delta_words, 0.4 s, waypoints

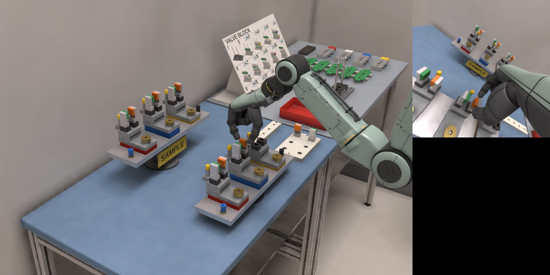R 111 722 1264, 0 100 0, -80 0 61, 14, tips 20 32 148, 22 78 150, 8 54 77, -13 51 69. Base. Camera 1763, 0 50 87, 100 0 0

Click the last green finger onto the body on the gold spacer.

R right 50 up 10 away 50 tipaway 0 open 2t500499500i498502500m500499512r500498509 B500500500
